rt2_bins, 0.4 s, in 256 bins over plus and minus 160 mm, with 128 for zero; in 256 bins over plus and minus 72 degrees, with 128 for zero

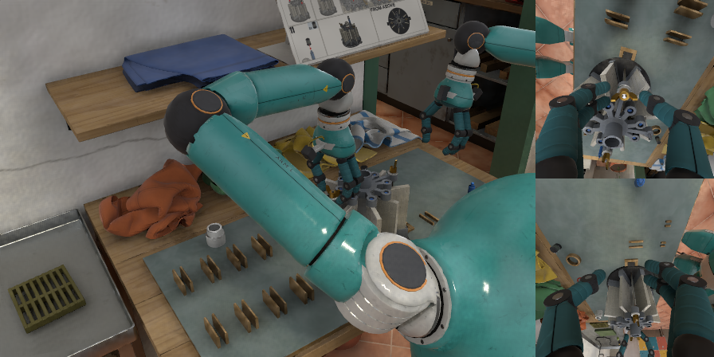R 428 -252 193, 0 26 -97, -100 0 0, 53, tips 0 -36 145, 12 35 146, -12 35 146. L 409 63 196, 0 0 -100, 98 19 0, 40, tips 0 29 145, 12 -28 146, -12 -28 146. Base. Camera -257 574 753, 74 -41 -53, -51 -86 -6

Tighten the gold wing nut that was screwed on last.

0 128 128 128 128 128 128 147 128 128 128 128 128 128 128 128 128 129 129 128 128 128 210 174 128 128 128 128 128 128 128 128 128 128 128 128
